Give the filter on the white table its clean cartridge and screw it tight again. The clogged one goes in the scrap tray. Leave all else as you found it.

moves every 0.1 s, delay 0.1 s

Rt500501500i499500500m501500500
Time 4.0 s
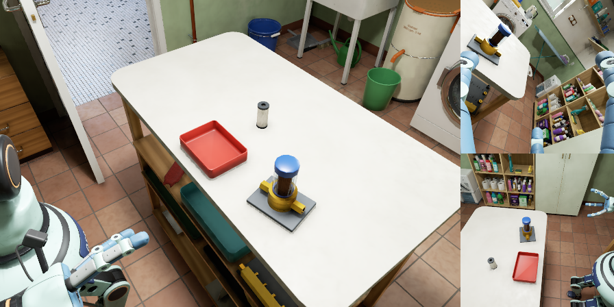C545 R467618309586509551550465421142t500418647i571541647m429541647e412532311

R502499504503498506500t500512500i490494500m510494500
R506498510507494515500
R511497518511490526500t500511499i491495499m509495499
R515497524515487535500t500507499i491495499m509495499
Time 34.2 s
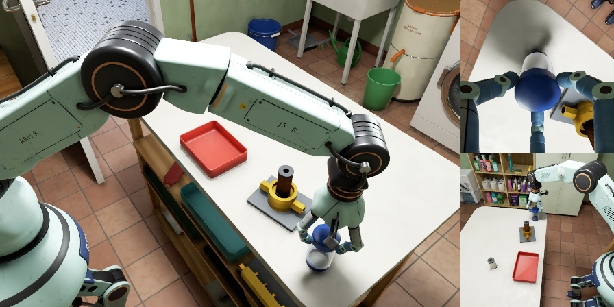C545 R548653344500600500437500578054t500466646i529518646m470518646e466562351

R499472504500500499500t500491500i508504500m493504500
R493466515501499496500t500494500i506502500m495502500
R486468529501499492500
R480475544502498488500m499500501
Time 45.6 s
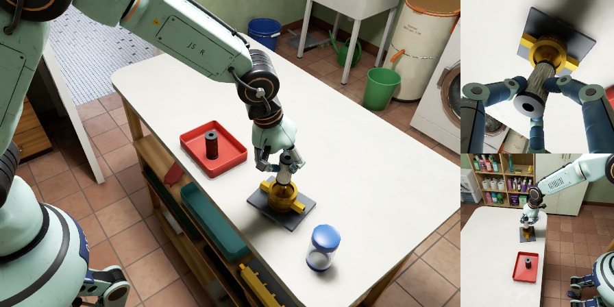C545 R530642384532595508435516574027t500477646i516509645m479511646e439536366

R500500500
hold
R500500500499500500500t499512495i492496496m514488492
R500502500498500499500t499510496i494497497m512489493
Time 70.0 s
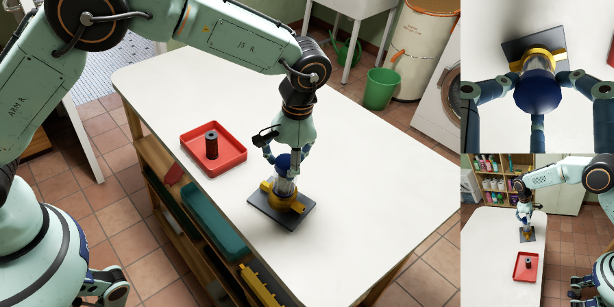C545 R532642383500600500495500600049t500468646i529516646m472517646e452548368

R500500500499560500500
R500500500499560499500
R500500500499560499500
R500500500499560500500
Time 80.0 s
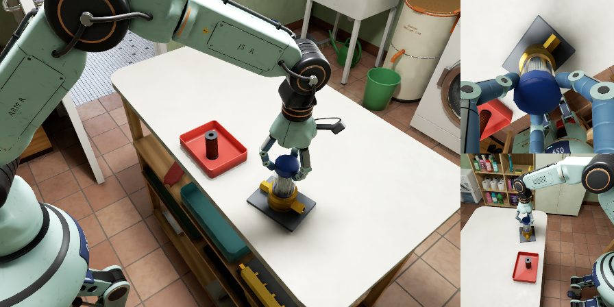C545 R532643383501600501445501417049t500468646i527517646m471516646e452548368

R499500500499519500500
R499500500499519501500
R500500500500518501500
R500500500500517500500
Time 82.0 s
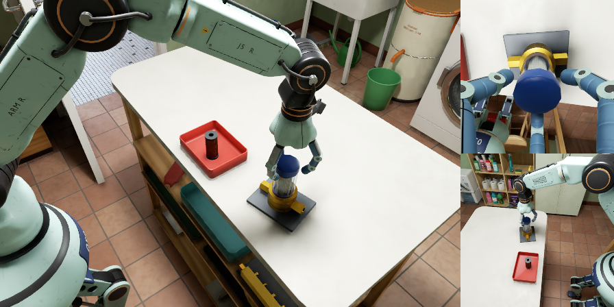C545 R531643383500600500535500406065t500460646i535520646m465520647e452548368

R500500500500448501500
R500500500501449500500
R500500500501449500500
R500500500501449500500
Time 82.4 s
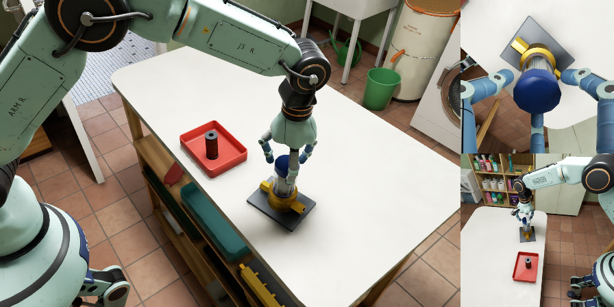C545 R532643383500600500591500458065t500460646i535520646m465520647e452548368

R500500500500449501500
R500500500500448501500
R500500500501452500500
R500500500501470500500
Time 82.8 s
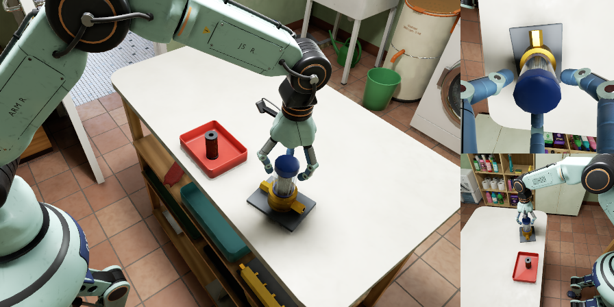C545 R531643383500600500597500524065t500460646i535520646m465520647e452548368

R500500500500489500500
hold
hold
hold
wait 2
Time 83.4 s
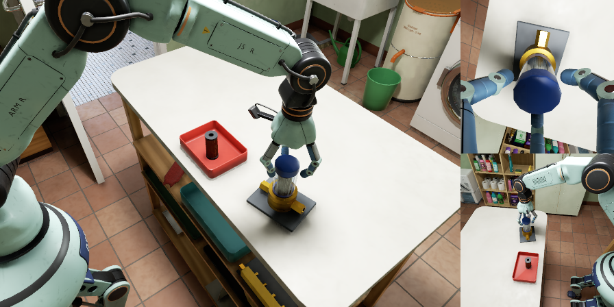C545 R532643383500600500587500549065t500460646i535520646m465520647e452548368

R500501500
hold
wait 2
R500500500500503500500t500504500i496498500m504497500
R500500500500505500500
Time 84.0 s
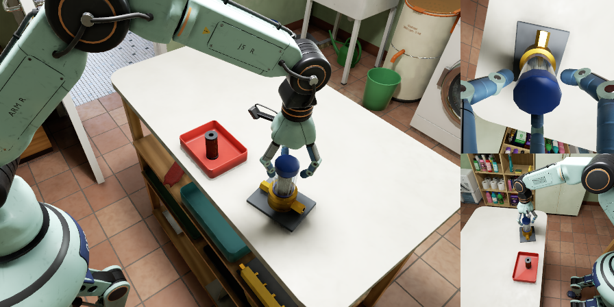C545 R532643383500600500587500549065t500460646i535520646m465520647e452548368

R500500500500504500500t500504500i496498500m504497500
R500500500500504500500t500504500i496497500m505498500
R500500500500509500500t500504500i496497500m505498500
R500500500500515500500t500504500i500499500m501500500
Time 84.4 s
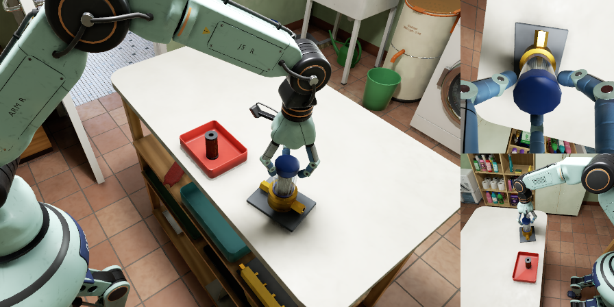C545 R531643383500600500590500543055t500464646i531518647m469517647e452548368

R500500500500518500500t500505499i492497498m507495498
R500500500499519500500t500517494i477488490m522486490
R500500500499519500500t500527488i464481480m534479480
R500500500500519500500t500530486i462479477m537477476
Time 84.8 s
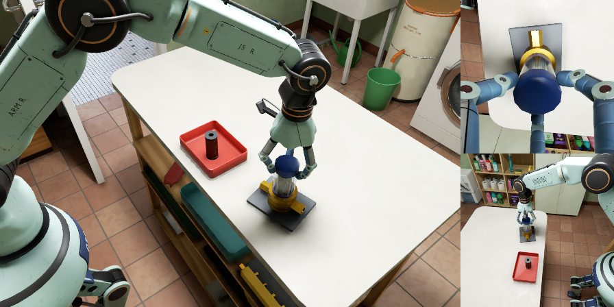C545 R532643383500600500598500520051t500467646i530516646m471517647e453548368

R500500500500519500500m536478477
R500500500500518500500
R500500500500518500500
R500500500500519500500
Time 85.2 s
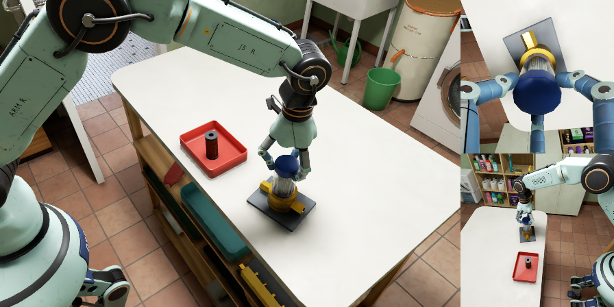C545 R532643383500600500600500492049t500468646i528516646m472517646e453548368

R500500500500519500500
R500500500499518500500
R500500500499518500500
R500500500500518499500
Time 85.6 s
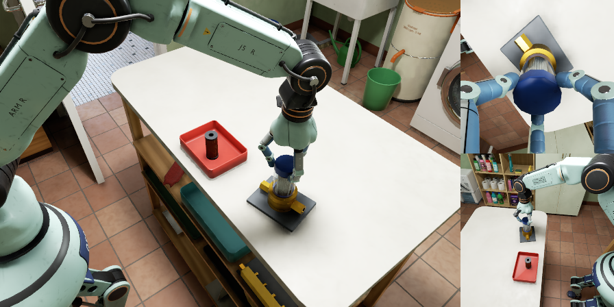C545 R531643383499600500594500465049t500468646i528516646m472517646e453548368

R500500499500519499500
R500500499500519500500
R500500500500518500500
R500500500499518500500
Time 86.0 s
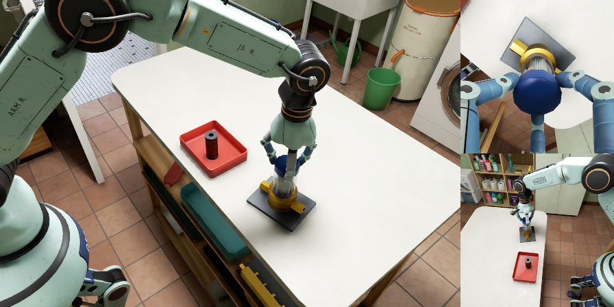C545 R531643383500600500580500440049t500468646i528516646m472517646e452548368

R500500500499519500500
R500500500500519500500
R500500499500519500500
R500500499499519500500
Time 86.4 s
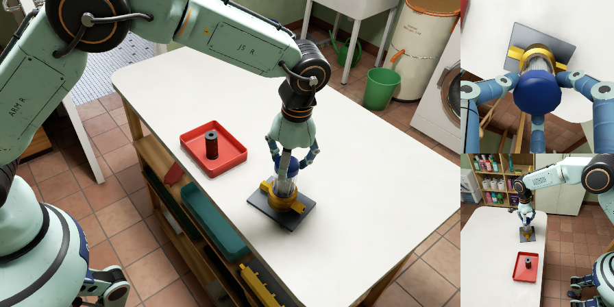C545 R531643383500600500561500420049t500468646i529516646m472517646e452548368

R501500500499518500500i463481478m535476478
R501500500500519500500
R501500500500519500500
R501500500499518500500
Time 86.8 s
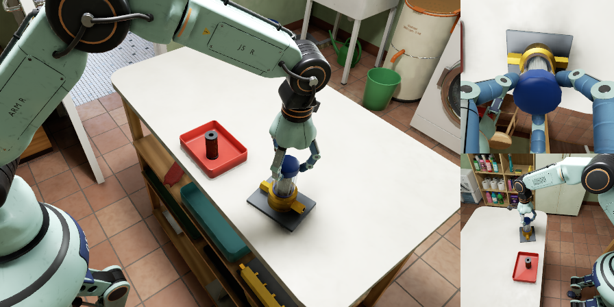C545 R531644383500600501537501407049t500468646i529515646m473518646e453548368

R501500500499514500500
R501500500500510500500i461482478m534475478
R501500500500499500500i460484478m532473478
R501500500
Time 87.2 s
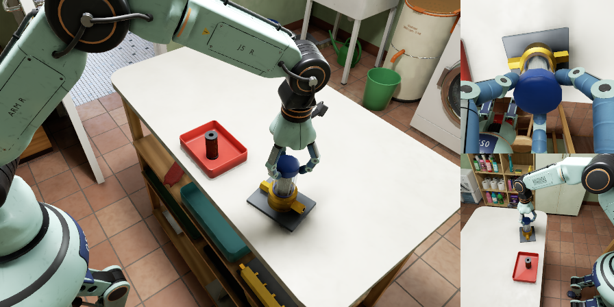C545 R531644383500600501518501402049t500468646i531513646m475519646e453548368

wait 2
Ri459485478m531473478
Rt500524490i467485483m528479483
Rt500509497i486495496m511490496
R501499500t500499500i501500500m499500500
R501498500t500497500i502501500m498501500
R501497500t500496500i504502500m496502500
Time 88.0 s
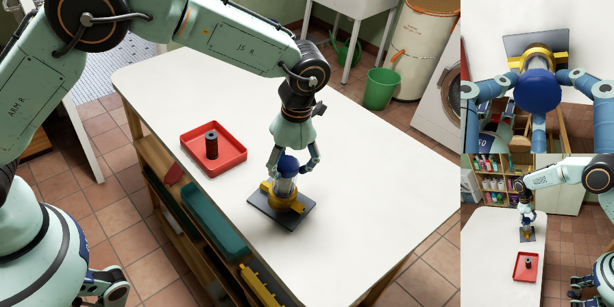C545 R531643383500600500522500402051t500466646i531515646m473519647e452548368

R500486500t500484500i513509500m485507499
R499472500t500474500i520514500m473513499
R495458499501500497500t500480500i517512500m479510499
R488449498501500494500t500489500m488505500
